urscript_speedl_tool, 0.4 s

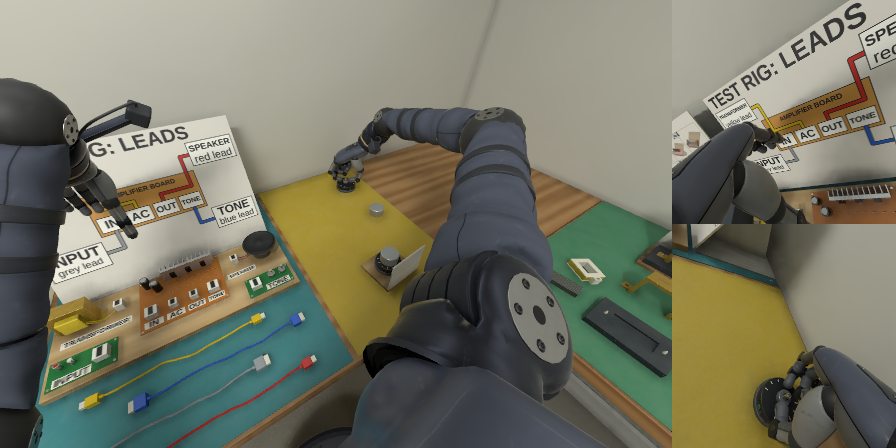R 31 460 689, 0 100 -1, -97 0 22, 9, tips 18 30 106, 18 65 108, 6 44 75, -10 41 66, -21 40 60. L -380 291 329, 0 100 0, 78 0 -62, 96, tips 15 12 123, 21 -106 124, 4 -106 125, -13 -107 122, -28 -104 102. Camera 480, 0 68 73, 100 0 0

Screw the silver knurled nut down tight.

speedl(in_tool([0.000, 0.000, 0.000, 0.00, 0.00, 0.00]), a=5) # right
rq_move(246) # right
set_thumb([-0.025, 0.011, 0.000]) # right
set_index([0.024, -0.015, 0.000]) # right
set_middle([0.000, 0.000, 0.000]) # right
set_ring([0.000, 0.000, 0.000]) # right
set_little([0.000, 0.000, 0.000]) # right
speedl(in_tool([0.000, 0.000, 0.000, 0.00, 0.00, 0.00]), a=5) # left
rq_move(0) # left
set_thumb([0.000, 0.000, 0.000]) # left
set_index([0.000, 0.000, 0.000]) # left
set_middle([0.000, 0.000, 0.000]) # left
set_ring([0.000, 0.000, 0.000]) # left
set_little([0.000, 0.000, 0.000]) # left
